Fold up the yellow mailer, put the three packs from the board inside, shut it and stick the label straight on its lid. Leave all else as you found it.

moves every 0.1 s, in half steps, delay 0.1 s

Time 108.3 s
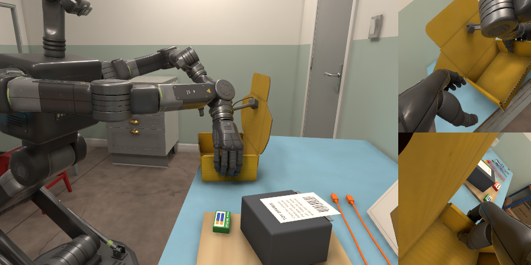C517 R525581424500600500517500401005t517537624i521558625m504556624r487554622l472556609e448530413 L512555495503599486407508537069t515492625i521410626m504408625r487408621l472406608e463510584

R530500450501506498500t501516493i499490496m500496498 L488468566496482495500t500504499i500497499m500502500l500501500
R524500461500504497500t502518493i499489496 L490474557496486495500t500501500i500499500l500501500
R519500467498504499500 L490478550496488495500t500489499i500506500m500505499
R511498476t500508497i500495498m500498499r500499500 L494484535498490496500t500502500i500502500m500501500
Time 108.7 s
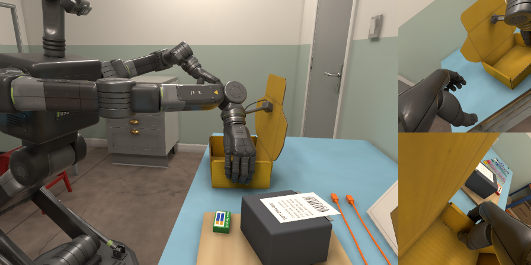C517 R530582415500600501514500401004t517538623i520558625m504556624r487554622l472556609e449530421 L511549507508598484404512526070t515494625i521409626m504410625r487410621l472409608e453513594

R501496488t500499500i501500500m500501500r500501500 Ll501502501
R498498493t500499500i500501500l500501500 L497496500
Rt500498500i500502500m500502500r500502500l500502500 Ll500500501
Rt500498500i500502500m500503500r500503500l500503500 Ll500499500
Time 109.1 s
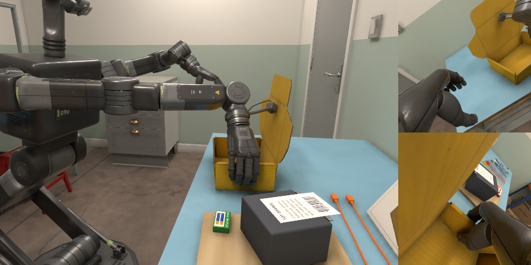C517 R532582412500600500513500401008t517536624i521559625m504557624r487554622l472556609e449530429 L510547511511598483404514522069t515495625i521411626m504411625r487410621l473410609e450515597

Rt500497500i500504500m500504500r500505500l500505500
Rt499491500i500509500m500510501r500514500l500512500
Rt498486500i500513500m500514501r501512499l500516500 Ll500499500
Rr501509499
